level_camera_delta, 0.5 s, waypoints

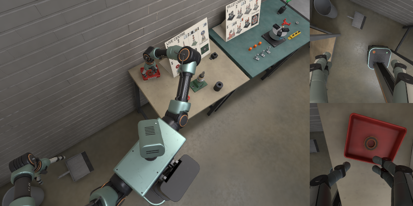R 2 1176 777, 0 100 0, 84 0 55, 48, tips 0 -33 146, 12 32 147, -12 32 147. L -495 1018 79, 0 100 0, 63 0 77, 126, tips 0 75 145, 12 -74 147, -12 -74 147. Base. Camera 1248, 3 91 41, 100 -4 0

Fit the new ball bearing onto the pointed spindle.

R495458400500500500501t500500500i500500500m500499500 L500500500500500500500 B500500500
